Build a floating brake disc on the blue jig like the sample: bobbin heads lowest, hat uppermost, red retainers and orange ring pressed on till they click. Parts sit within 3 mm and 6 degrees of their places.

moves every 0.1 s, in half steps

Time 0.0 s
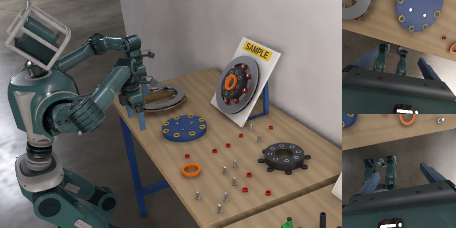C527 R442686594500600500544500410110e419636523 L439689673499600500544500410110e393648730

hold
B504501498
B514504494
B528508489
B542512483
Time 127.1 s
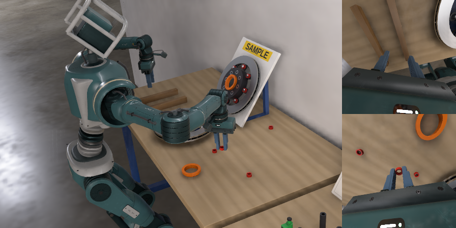C527 R516729608500600500407500536018e480663540 L444711740500600500485500401052e383665782

R468490608
R467492610
R467492610
R465492611
R467492610500502500500e551484594
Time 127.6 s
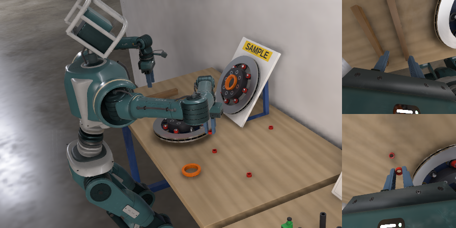C527 R507726637500600500407500537018e497661560 L444711740500600500485500401052e383665782

R468492608e544484598
R468492608e537490605
R465492608e529494606
R467492610e520492609
R467492610
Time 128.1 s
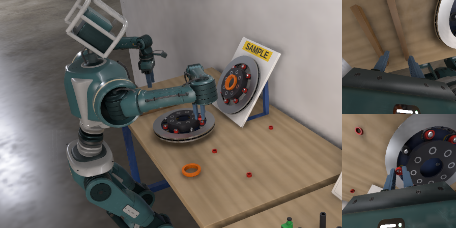C527 R498724666500600500407500537018e506658588 L444711740500600500485500401052e383665782

R467490610
R465492608
R465498608
R469506601
R476516577
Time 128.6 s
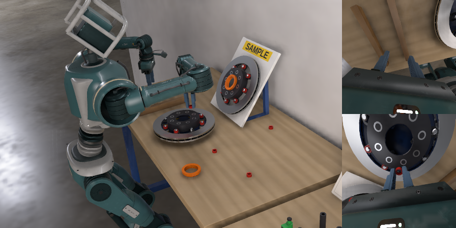C527 R489724693499600500407500537018e504658618 L444711740500600500485500401052e383665782

R487522546
R496518518
hold
hold
R500500500
R500502500
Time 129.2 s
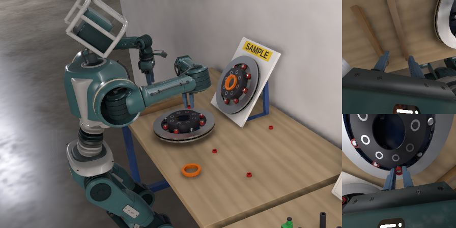C527 R488727697500600500407500537018e502661624 L444711740500600500485500401052e383665782

R501510501
R503520500
R500524500
R500526500
R500524500
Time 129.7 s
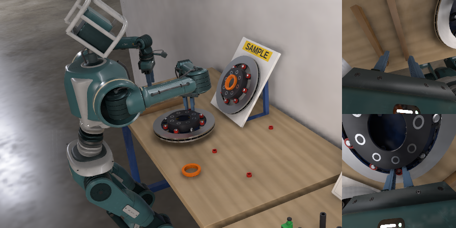C527 R488733697500600500407500537018e502663624 L444711740500600500485500401052e383665782

R500522500
R500514500
R500508500
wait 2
R500502500
R500498500
R500496500
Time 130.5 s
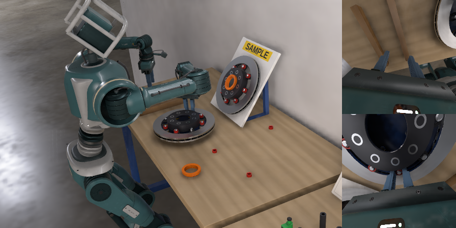C527 R488734697500600500407500537018e502664624 L444711740500600500485500401052e383665782

hold
hold
R500496500500500500514
R500496500500500500511
hold
hold
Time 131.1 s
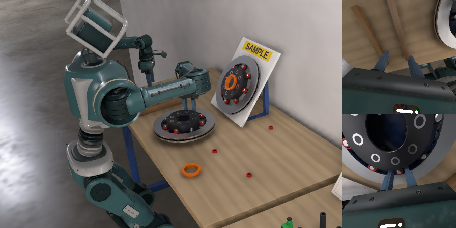C527 R488733697500600501407499537029e503664624 L444711740500600500485500401052e383665782

R500490500
R501468499
R508448480500498500513
R522442449500496500500
R534456419500494500500e518468415
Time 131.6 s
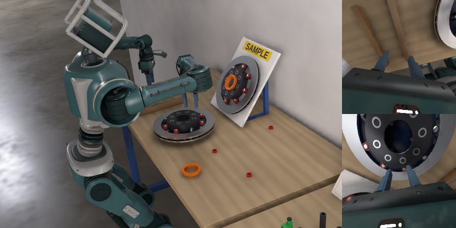C527 R491723690500600501406500535042e504659618 L444711740500600500485500401052e383665782

R541476403500494500500
R542494396499494501500
R545502393499494501500
R545504393499494501500
R543504395499492501500
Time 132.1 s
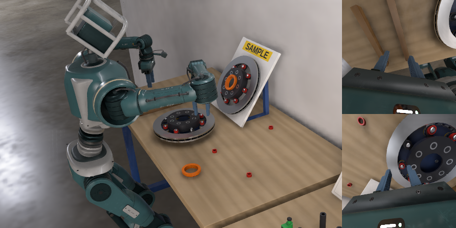C527 R503722663499600501405499530042e506657590 L444711740500600500485500401052e383665782

R543504395500492500500
R543504395499494499500e474502400
R543502395497494500500e469502406
R545502396499494501500e463504412
R545504396500494500500e457506415
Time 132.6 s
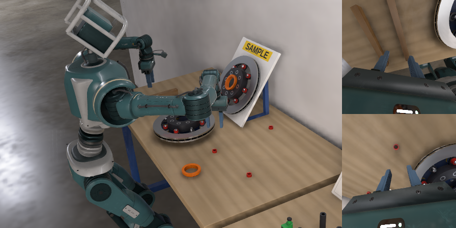C527 R515723635499600500403499524042e499659564 L444711740500600500485500401052e383665782

R545502396500494500500
R543502395500492500500
R542502396499492499500
R543504395499494499500
R545502396500494500500
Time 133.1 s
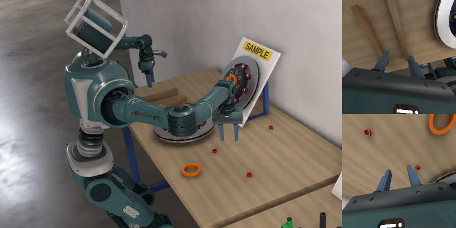C527 R526723607500600500402500518042e486662545 L444711740500600500485500401052e383666782

R545504396499494501500
R543506395497494500500
R542518399499494499500
R538536409500494500500
R530548429500496500500
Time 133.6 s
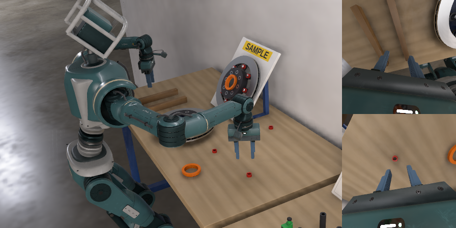C527 R537729581499600500401499512042e477665537 L444711740500600500485500401052e383666782

R516552460499498499500e496504499
R507538484e500500503
R503518497e500500503
hold
hold
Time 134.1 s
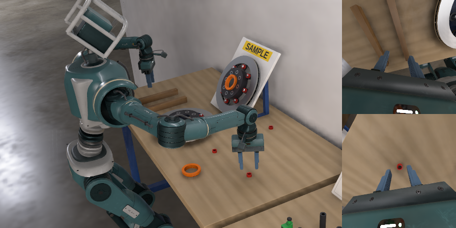C527 R539735578500600499401500512042e477666537 L444711740500600500485500401052e383665782

hold
hold
R500518506500500500494
R499536510
R499546507
R500540503500500500476
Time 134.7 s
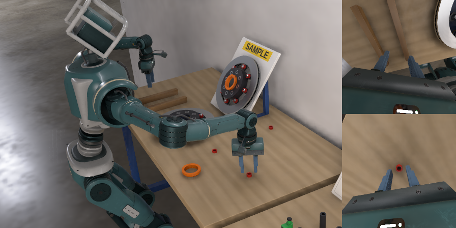C527 R538741579500600499401500512036e478667538 L444711740500600500485500401052e383665782

R500526503
hold
R500502500
hold
hold
R499484501500498500490
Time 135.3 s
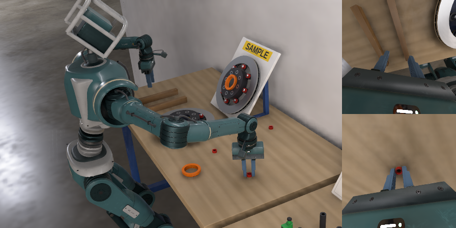C527 R538744580500600499401500511019e479667539 L444711740500600500485500401052e383665782

R493466510
R477458536500492500500
R459462563500488500500
R448472583500484500500
R445482589501484501500e519488515 Le501500501
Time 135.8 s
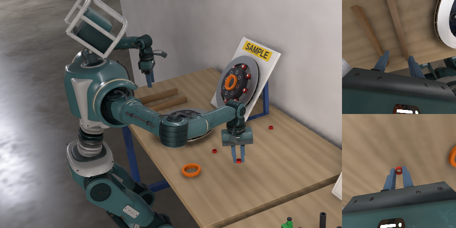C527 R529735594501600500400501502018e479666538 L444711740500600500485500401052e383665782

R444488590501482501500
R444490587500484500500
R444490587500484500500
R445488586501484501500
R444488587501482501500e541488547 Le501500501
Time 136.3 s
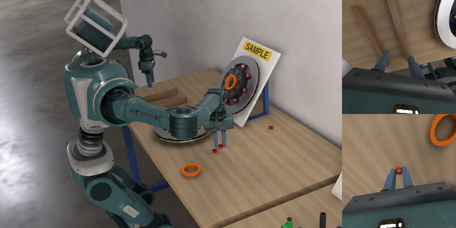C527 R514732617500600500401500487018e487664546 L444711740500600500485500401052e383665782

R442488589500482500500
R445488589500482500500
R444490587501484501500
R444488587501484501500e543488580
R444488587500484500500
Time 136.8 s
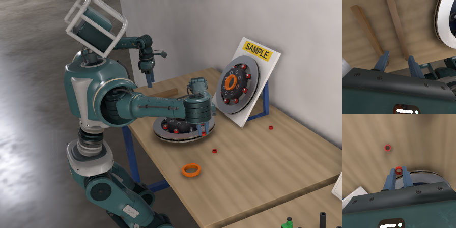C527 R499729640500600500404500471018e498661563 L444711740500600500485500401052e383666782

R445488586500484500500
R449488582500484500500
R460492564501486501500
R471494544501492501500
R485498522501496501500
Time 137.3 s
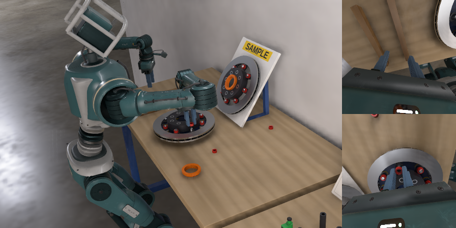C527 R488727657500600500408500461018e505660583 L444711740500600500485500401052e383666782

hold
R500500500
hold
R500502500
R500510500
R500518500
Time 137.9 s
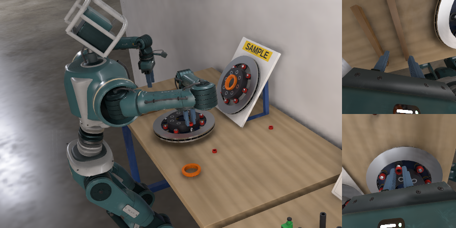C527 R488727657499600501408500460018e505661584 L444711740500600500485500401052e383666782

R503524500
R503524500e500504506
R500526500e500500503 Le500494500
R500522500e500508506
R500514500
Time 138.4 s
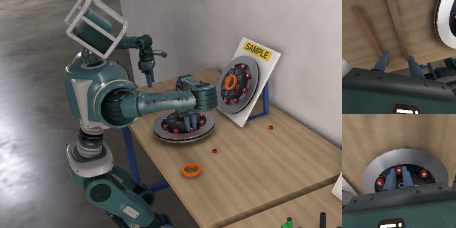C527 R488733657499600500408500460018e506662585 L444711740500600500485500401052e383665782

hold
hold
hold
R499502501
R499496501
hold
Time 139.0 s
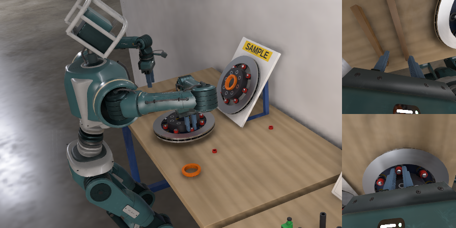C527 R488734657499600501408500460018e506663585 L444711740500600500485500401052e383664782

hold
hold
R499496501500500500515
R499496501500500500511
hold
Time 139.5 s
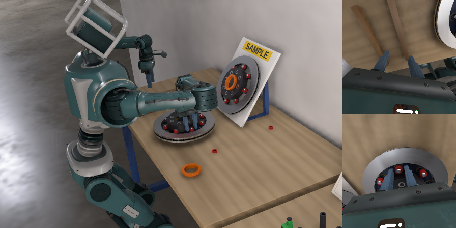C527 R488733657499600501408500460029e506662585 L444711740500600500485500401052e383664782

hold
R503490497
R504472493
R516468474500500500513
R539484443
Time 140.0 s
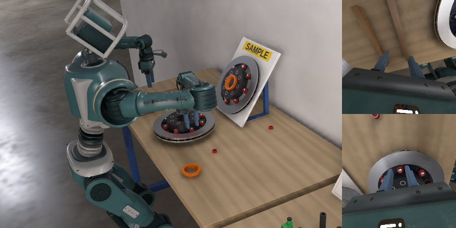C527 R491728654500600501408500460036e505660582 L444711740500600500485500401052e383664782

R555504420
R561518411
R559524413
R558524414499500499500
R550520426e466504443
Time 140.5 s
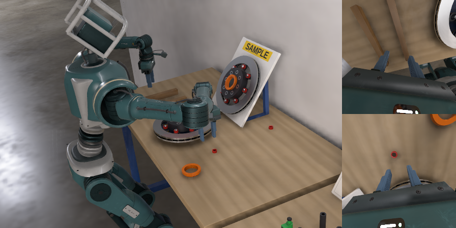C527 R506733631500600500408500460042e496663559 L444711740500600500485500401052e383664782

R537516444
R523510467
R510504484
R503500497
hold
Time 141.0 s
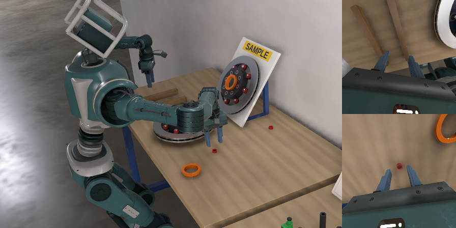C527 R510735625500600500408500460042e492664553 L444711740500600500485500401052e383664782

hold
hold
R499520504500500500494
R496538507
R497546506
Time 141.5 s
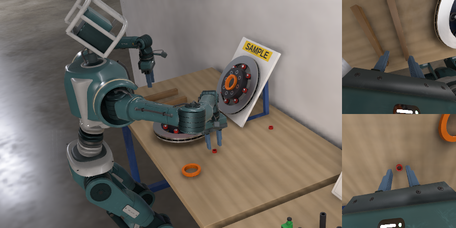C527 R510740626500600500408500460036e493665554 L444711740500600500485500401052e383664782

R499542504500500500476
R499528501
R500510500
hold
hold
R500478500
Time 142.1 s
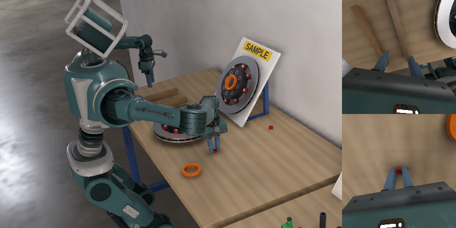C527 R510744626500600500408500460018e494667555 L444711740500600500485500401052e383664782

R496454507500500500490
R482436533
R467432560e525468541
R456446583e537468569
R449464593
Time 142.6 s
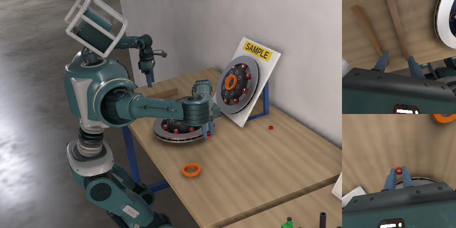C527 R504730637500600500408500460017e498661563 L444711740500600500485500401052e383664782

R447474599
R447476601
R447478601
R445478600
R447476599e508482607
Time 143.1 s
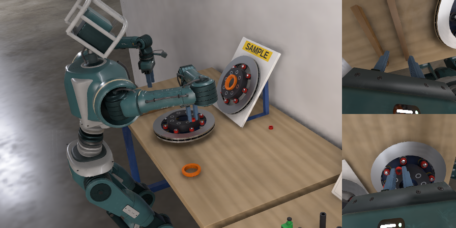C527 R490724663500600500408500460017e506658590 L444711740500600500485500401052e383664782

R447476601e499480610
R447478601
R447484599
R449502596
R452520587
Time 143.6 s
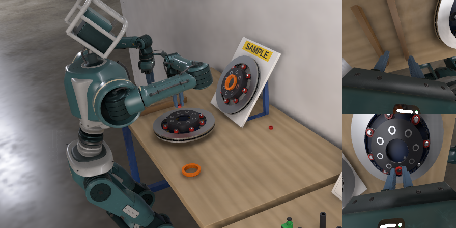C527 R475720689500600500408500460017e503656620 L444711740500600500485500401052e383664782

R469538559
R488544527
R499530507
hold
hold
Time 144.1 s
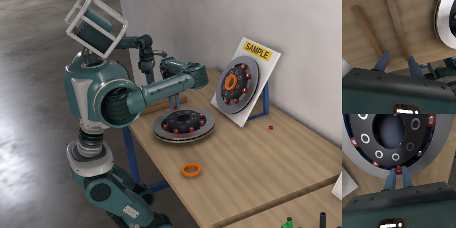C527 R471727698500600500408500460017e501660629 L444711740500600500485500401052e383664782

hold
R501510499500502500500
R500522497
R500526497
R500526500
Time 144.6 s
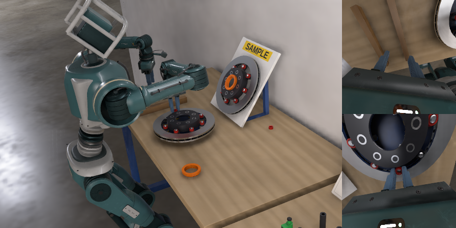C527 R471730697499600500408500461017e501662629 L444711740500600500485500401052e383664782

R501524501
R500524500
R500514500
hold
hold
R501504499
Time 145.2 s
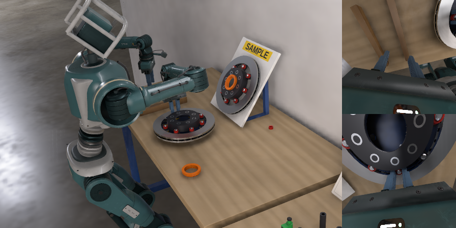C527 R471734697500600501408500461017e501664629 L444711740500600500485500401052e383664782

R501498499
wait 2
R500498500500500500500
hold
R500498500500500500514
R500498500500500500512
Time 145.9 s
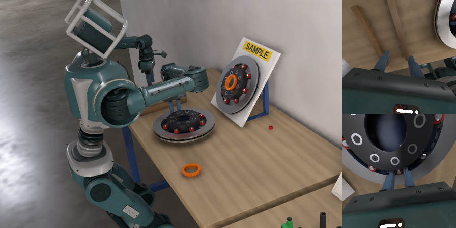C527 R471734697499600501408500461027e501664629 L444711740500600500485500401052e383664782

hold
hold
R500488500
R499468499
R503444494500498500500
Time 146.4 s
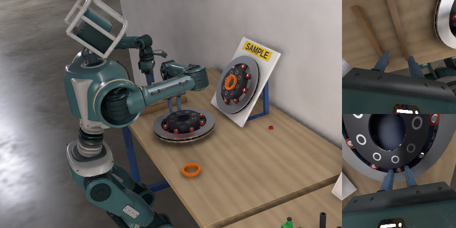C527 R471729697499600501408500461029e501662628 L444711740500600500485500401052e383664782

R510422490500494500500
R526422475497486500513
R549444455496474499500
R564470439496466499500
R571492432496464499500
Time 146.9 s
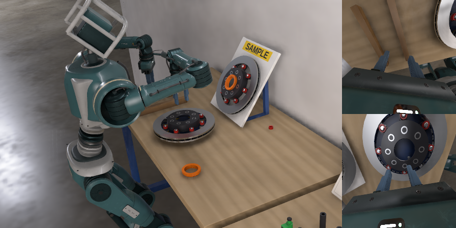C527 R482715687501600498418500443042e504654618 L444711740500600500485500401052e383664782

R572504434496464499500e514498428
R571510435494464497500
R571508435496464496500
R572508434496464496500
R572508434496464496500
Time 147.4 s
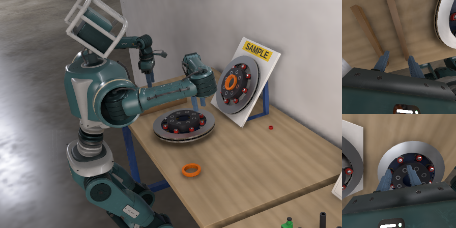C527 R502717669505600496441500419042e506655598 L444711740500600500485500401052e383664782

R572508434497462497500
R572508436499462496500
R574508438497464494500
R575508445497464494500
R578508453499462496500
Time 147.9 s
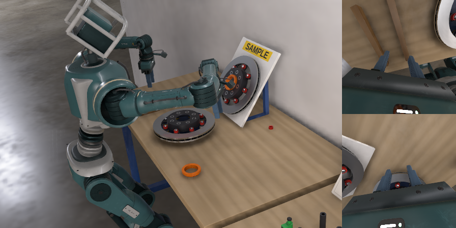C527 R521719654510599497471500404042e505658582 L444711740500600500485500401052e383664782

R581508462500462494500e492500468
R584506470500464494500
R587504481498464493500
R590506495500464494500
R594506512500464494500
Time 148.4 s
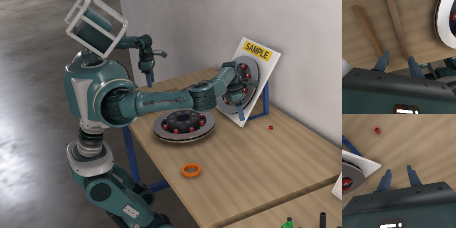C527 R545721649515599501504500400042e504659579 L444711740500600500485500401052e383664782

R600508526500464494500
R598508539500466494500
R597512546503468494500
R590524545503470494500
R577544541501474496500
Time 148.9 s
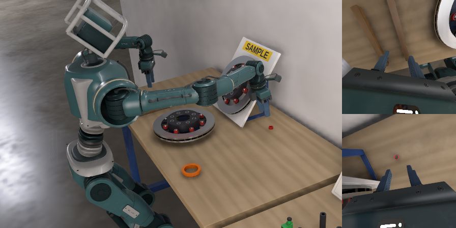C527 R570726658517598506533500405042e507664599 L444711740500600500485500401052e383664782

R556556531501480496500
R531554519
R513540507500496497500
hold
R500506503
